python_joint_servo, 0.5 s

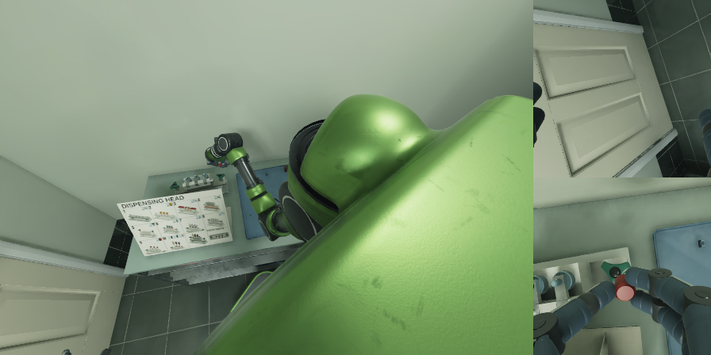R joints 20 13 105 32 -83 112, 609 -358 229, 29 -19 -94, -67 -74 -6, 9, tips 0 -14 145, 12 11 146, -12 14 147. L joints 36 -13 114 2 -96 -20, 427 421 110, 68 18 -71, -68 -18 -71, 126, tips 0 75 145, 12 -74 147, -12 -74 147. Torso joints 744. Base. Head -52 55. Camera 77 -57 919, 35 -45 -82, -79 -61 0
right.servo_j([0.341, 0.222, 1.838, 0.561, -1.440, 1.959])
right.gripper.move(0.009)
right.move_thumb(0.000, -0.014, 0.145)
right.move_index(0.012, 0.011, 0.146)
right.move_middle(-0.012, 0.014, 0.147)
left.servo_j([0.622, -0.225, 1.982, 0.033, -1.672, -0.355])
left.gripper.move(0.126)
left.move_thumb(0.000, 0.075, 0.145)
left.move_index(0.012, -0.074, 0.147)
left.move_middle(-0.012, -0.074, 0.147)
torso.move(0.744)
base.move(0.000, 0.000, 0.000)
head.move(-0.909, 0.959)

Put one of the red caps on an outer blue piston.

right.servo_j([0.188, 0.395, 1.629, 0.547, -1.387, 2.078])
right.gripper.move(0.000)
right.move_thumb(0.000, -0.010, 0.144)
right.move_index(0.012, 0.010, 0.145)
right.move_middle(-0.012, 0.010, 0.146)
left.servo_j([0.623, -0.226, 1.982, 0.033, -1.672, -0.356])
head.move(-0.907, 0.959)
